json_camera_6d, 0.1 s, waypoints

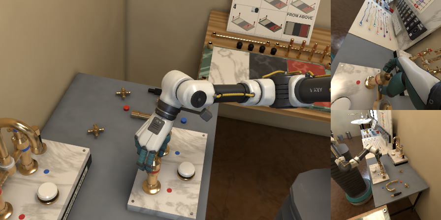R -31 140 987, -9 72 69, -58 53 -62, 47, tips 15 16 124, 24 78 125, 6 78 125, -10 40 66, -21 39 59. Base. Camera 938, 8 -72 -69
{"arm": {"position": [-0.031, 0.140, 0.987], "rotation": [0.813, 0.451, -0.368, -0.576, 0.529, -0.623], "gripper": 0.047, "thumb": [0.015, 0.016, 0.124], "index": [0.024, 0.078, 0.125], "middle": [0.006, 0.078, 0.125], "ring": [-0.010, 0.040, 0.066], "little": [-0.021, 0.039, 0.059]}, "base": [0.000, 0.000, 0.000]}

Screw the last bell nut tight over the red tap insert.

{"arm": {"position": [-0.031, 0.140, 0.987], "rotation": [0.993, 0.118, -0.002, -0.082, 0.678, -0.730], "gripper": 0.048, "thumb": [0.015, 0.016, 0.124], "index": [0.024, 0.079, 0.125], "middle": [0.006, 0.077, 0.125], "ring": [-0.010, 0.040, 0.066], "little": [-0.021, 0.039, 0.059]}, "base": [0.000, -0.001, 0.000]}
